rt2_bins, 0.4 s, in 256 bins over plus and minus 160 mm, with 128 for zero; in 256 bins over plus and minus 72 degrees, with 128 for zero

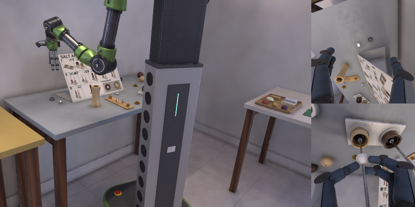R 522 -247 126, 25 37 -89, -76 64 5, 11, tips 0 -16 130, 12 18 132, -12 6 127. L 438 449 229, 0 0 -100, 100 0 0, 126, tips 0 75 145, 12 -74 147, -12 -74 147. Base. Camera -1149 691 605, 81 -48 -35, -48 -87 9

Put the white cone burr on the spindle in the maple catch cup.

0 128 128 96 128 128 128 255 128 127 129 128 128 128 128 129 128 128 128 128 128 128 128 0 128 128 128 128 128 128 128 128 128 128 128 128
